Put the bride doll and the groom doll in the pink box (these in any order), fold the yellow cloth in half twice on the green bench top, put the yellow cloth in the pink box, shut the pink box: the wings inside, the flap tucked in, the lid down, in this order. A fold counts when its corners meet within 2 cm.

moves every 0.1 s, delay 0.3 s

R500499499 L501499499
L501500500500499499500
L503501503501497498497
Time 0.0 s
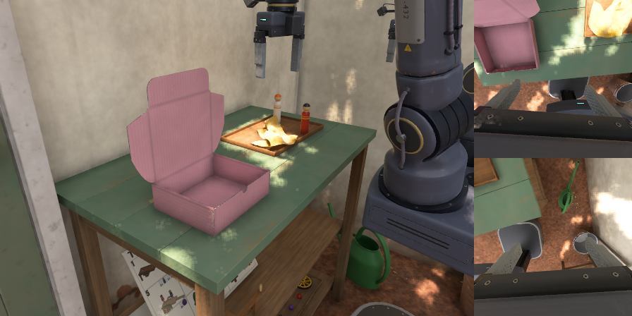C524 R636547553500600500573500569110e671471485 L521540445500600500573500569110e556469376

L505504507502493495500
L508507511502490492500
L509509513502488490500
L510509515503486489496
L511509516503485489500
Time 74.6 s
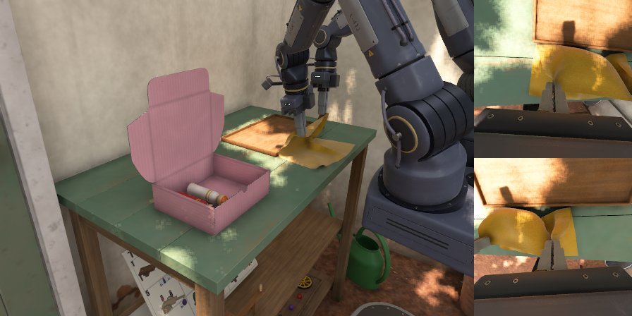C524 R567585513499598479557517580002e613479483 L545590480520598507557483580002e543479419

R504501497
L501500499
hold
hold
hold
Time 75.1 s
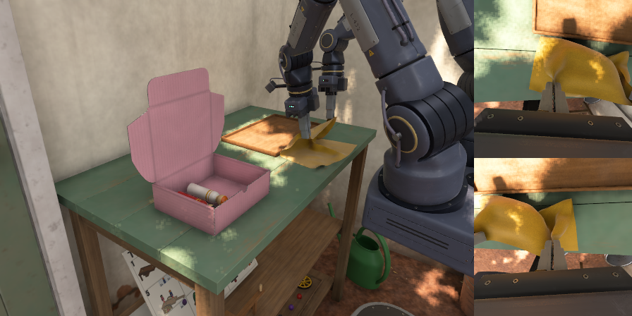C524 R572586510501598478557518580002e616478483 L548591478521597506557483581002e543479419

hold
R503501498500501500500 L502500499
R505503497 L503501497500501501500
R507505495501502501500 L505504496501502501500
R509506493502503502500 L507505494502503502500
R511507492502504502500 L508506494502503502500
R512508491502504502500 L509506493502503502500
R511508492501504502500 L508507494501503502500
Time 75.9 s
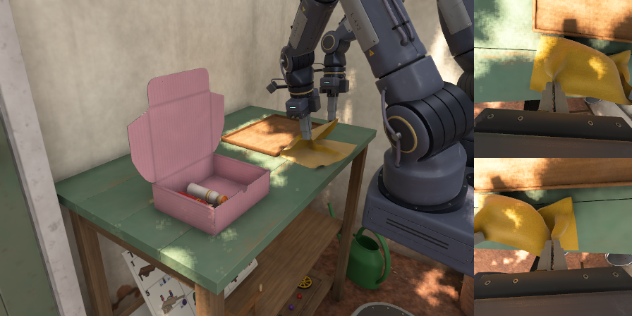C524 R573588509500598478558518579002e616477483 L549592477521598506558483580002e543479419

R510508492501504502500 L508507494502503502500
R510508493501503502500 L507507495502502502500
R510510493502502502500 L507508494502502502500
R508511494502502502500 L506509494501502502500
R507512494502503502500 L506510495501501502500
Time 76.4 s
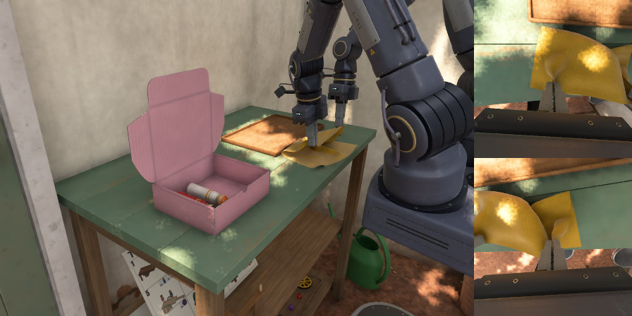C524 R579592505495598481563518575002e620475482 L553596474518598508563482576002e545478419

R507512494502503502500 L506510496502501502500
R508513495502502502500 L506510496502501502500
R507512495501502502500 L505509496502501502500
R506511495501502502500 L505508497501501502500
R505509496 L504507497501501501500
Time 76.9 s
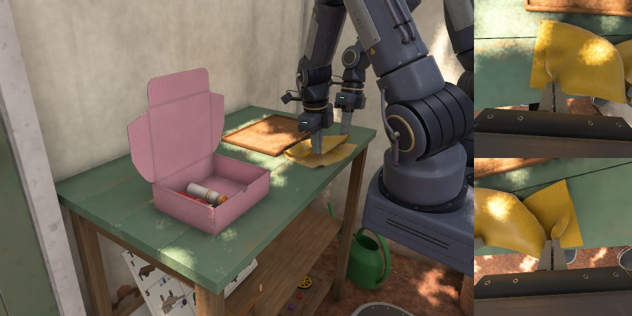C524 R582598502491598485566517573002e621475482 L556601472515598511566482573002e546479421

R505507497501501501500 L502505497501501501500
R502503498 L501502498
L501500499
hold
hold
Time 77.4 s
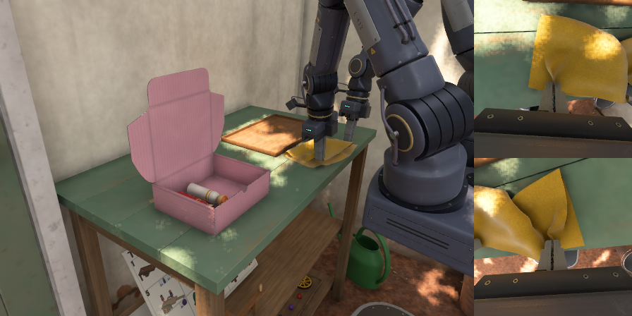C524 R585604500488598487567518572002e620476485 L557605471512598513567482572002e547479424

hold
R501500499500500500540 L501499499500500500540
R501500499500500500540 L501499499500500500540
R501500499500500500540 L501499499500500500540
R501500499500500500540 L500500500500500500540
R501500499500500500540 L500500500500500500540
R501499499500500500540 L501499499500500500540
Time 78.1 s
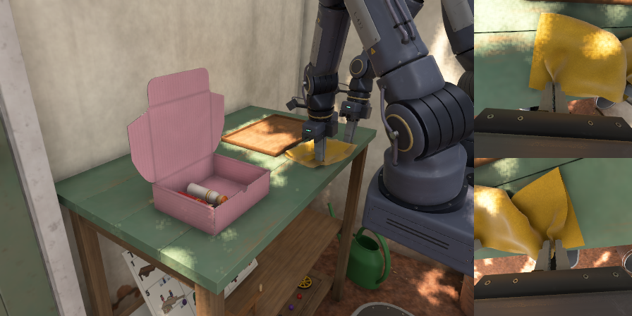C524 R585604500487598487568518571015e620476485 L558605471512598513567483572002e548479424

R500499500 L501499499500500500526
hold
hold
hold
hold
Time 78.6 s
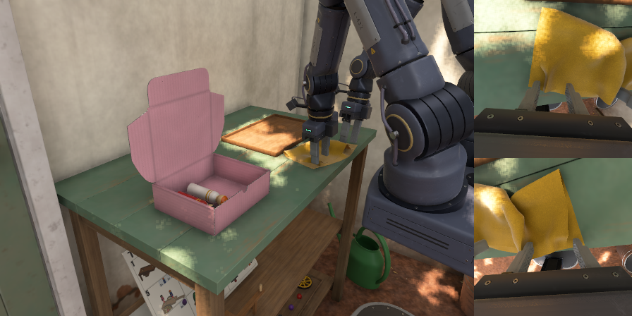C524 R585604500487598487568518571075e620476485 L558605471512598512567483572050e548479424

hold
hold
hold
L500500499
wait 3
R501495499 L500495499
R501490500501500499500 L500489499499500501500
R500481502502500498500 L499481498
R498474504502499498500e508490479 L497475498499499502500
R496470506501498499500 L494470498499498502500
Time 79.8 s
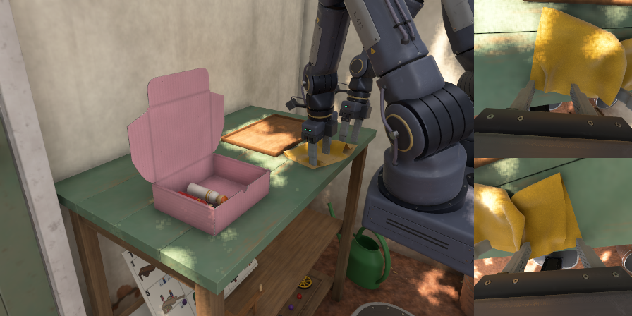C524 R585602500488598488568517571077e621475484 L557603470512599512567483572060e548478422

R494469509501497499500 L492468498499498501500
R493470512501497500500 L491469498499497500500
R491470513500497500500 L490470497499497500500
R492471513500497500500 L491471497500496500500
R493473512500497500500 L493473497500497500500
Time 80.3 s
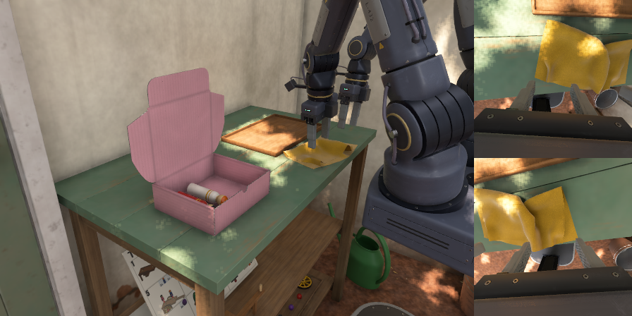C524 R583589503490599490566514574077e626471477 L554590470510599511566486574060e551473413

R495479508500497500500 L495480498500498500500
R497487505 L497487499500498500500
R498494503 L498494499
hold
hold
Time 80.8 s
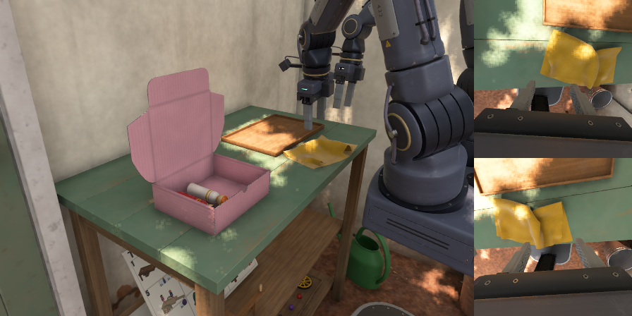C524 R580576509491599489562515577077e631469476 L550577469509599511562486577060e553470402

hold
R501503498500500500494 L501503500500501501496
R501508498501501500478 L501507502499501501483
R502515497501502499500 L501514505499502500500
R502520497501502499467 L501519508500502500473
R502524496501503499500 L501524509500503501500
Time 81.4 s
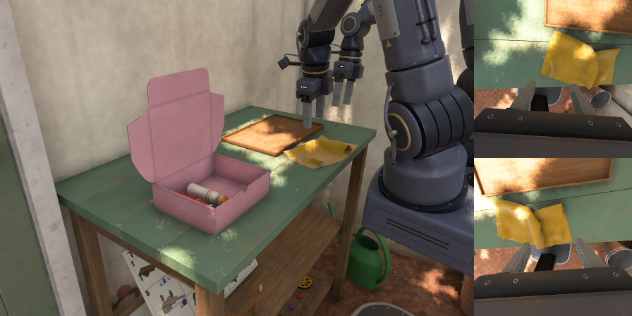C524 R579576510491599489562514577075e631469476 L550578469509599511562486577060e553470403

R502525496501503500475 L501525509499503501484
R502526495501503500500e480508502 L502526509499503501500
R502526496501503500485 L502525509499503501493
R501526496501502499500 L501525508
R501526497501502499495 L501526507500502501495
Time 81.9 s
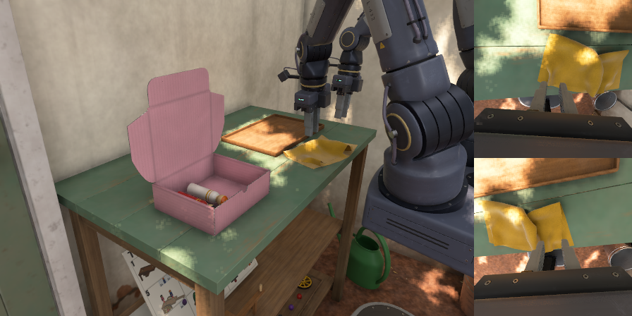C524 R580587508492599491565512575021e625472477 L550587473508599509565488575014e551473413

R500525498 L501525505
R501523498 L502524503
R501517498 L501518501
R501510499 L501512500
R500504499
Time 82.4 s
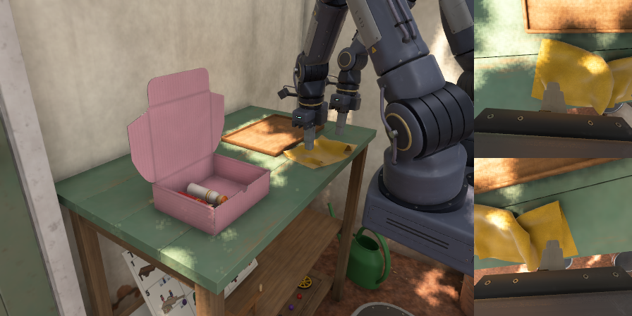C524 R580600507493599493568510572000e615477480 L550601477507599507568490572000e549480426

L501501499
hold
hold
R501501499 L500501499
R501503499 L500503499
R501505499 L501504499
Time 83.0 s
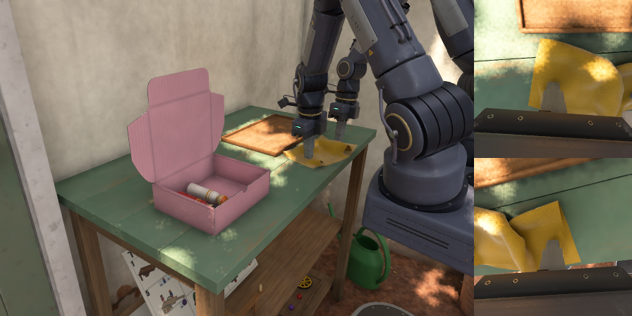C524 R580606507493599493568510572000e612480483 L551607477507599508568489572000e548482430

R500505500 L501505500
R500505500 L501504500
R501504499 L500503500
R501503499
hold
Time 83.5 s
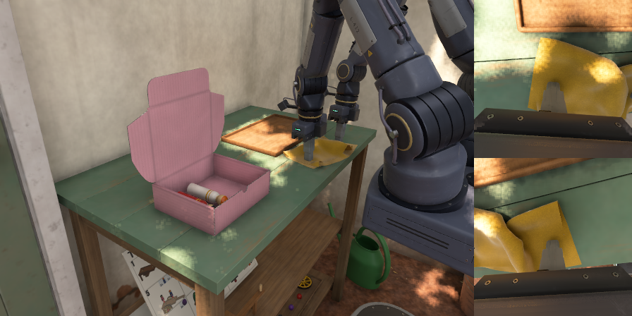C524 R580608507493599493568511572000e610481484 L551609477507599508568490572000e548483432

hold
R502502500 L500503499
R503501502
R504501504 L499502498
R505501505 L498501497
R505501505500501500500 L497501496
R505501505 L497501495
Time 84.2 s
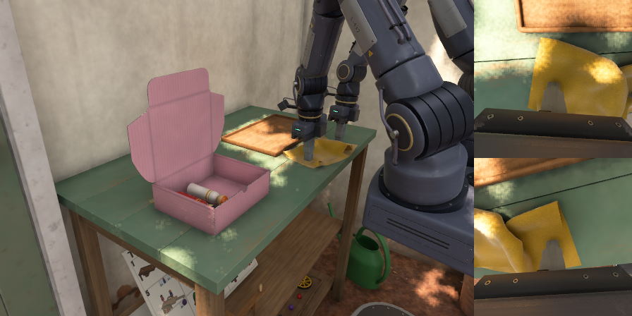C524 R580608507492599493568511572000e611481485 L551609477507599508568489572000e548484432

R505501506 L497501495
R505501506 L497501496
R506501506 L497501496
R505502506 L497502496
R505502506 L497502496
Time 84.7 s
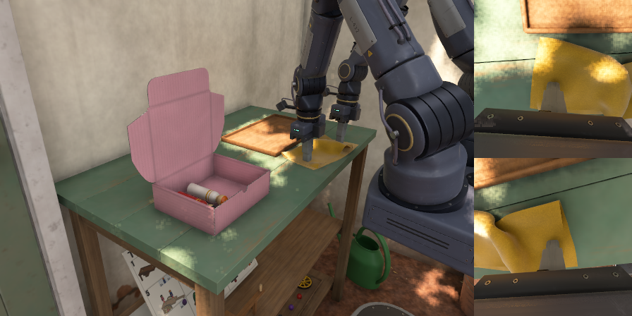C524 R582608510492599492569511572000e612481486 L549608476507599508568489572000e547483430

R504501505
hold
hold
L499501498
hold
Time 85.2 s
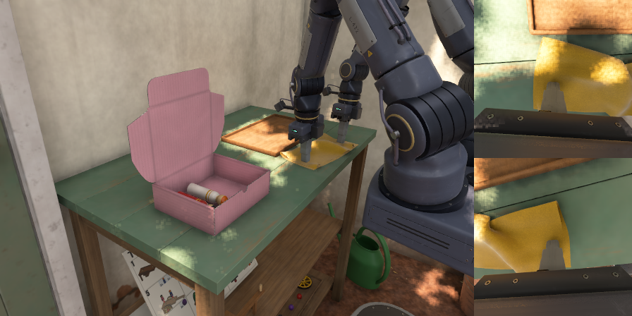C524 R584608512492599492569511572000e613481488 L548608475507599508568489572000e546483430

hold
hold
R502502502
R503502504 L500502498
R504501505
R504501505 L500501497
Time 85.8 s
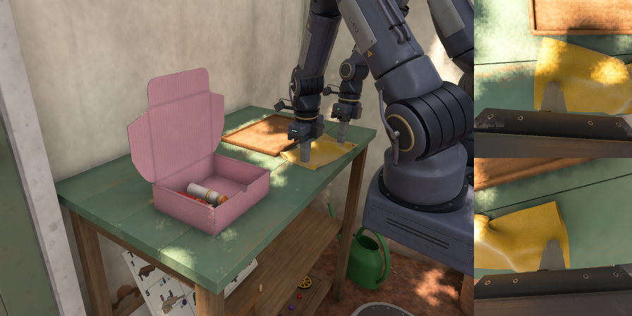C524 R584608513492599492569511572000e613481489 L548608475507599508568489572000e546483429

R504502506
R504501506500500500500 L499501497
R504501505
R504501504
hold
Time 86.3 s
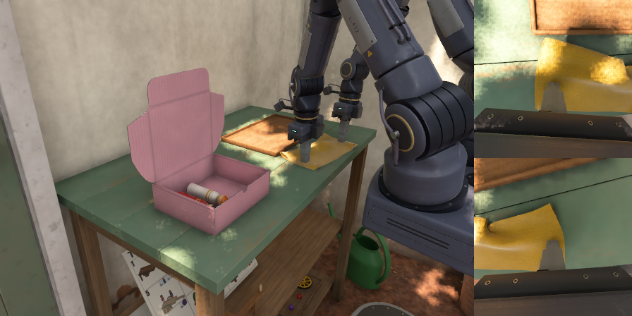C524 R585608515492599492569511572000e614481490 L548608475507599508568489572000e546483429

hold
hold
R502497500 L500496498
R501491500 L500490498
R499482498 L499480496
R497476495501500500514 L498472493501501499514
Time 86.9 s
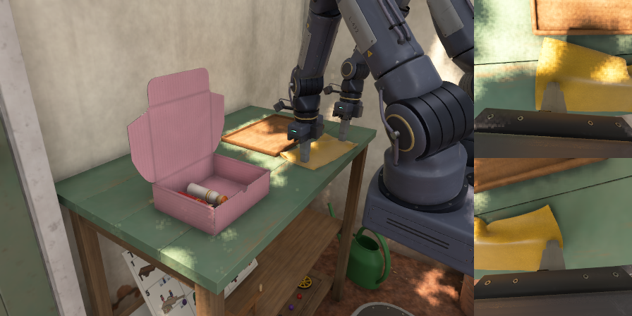C524 R586608516492599492569511572000e615481491 L547608474507599508568489572000e546483429

R493474490501500499509 L494469488502501498508
R487475485501500498515e500490473 L490470482503500497513
R482477481502500498500 L488472478503500497500
R480479479502500498515 L487473475504500496516
R480480478502500498500 L487473475504500496500
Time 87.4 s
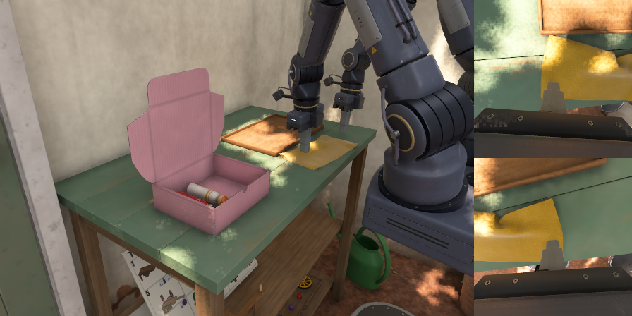C524 R585599515493599493569510572000e618477485 L546598472509599509569488572000e546478419

R480480478502500498514 L486473476504500496515
R480480478502500498500 L487473477504500496500
R481480479502500498507 L487473476503500496506
R482481480502500498500 L488474476503500497500
R484483482502500499500 L489476479503500497500
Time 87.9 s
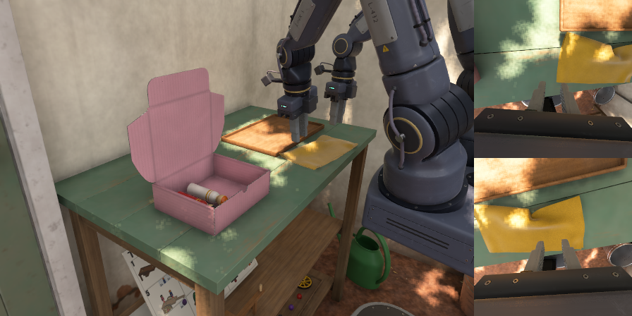C524 R574588504496600496569505572030e618473470 L539584460515598516567478571025e545472396

R488487487 L492482484503500497500
R493491492501500500500 L495488490
R497495496 L498494495
R500498499500500500505 L500497499500500500505
R501500500
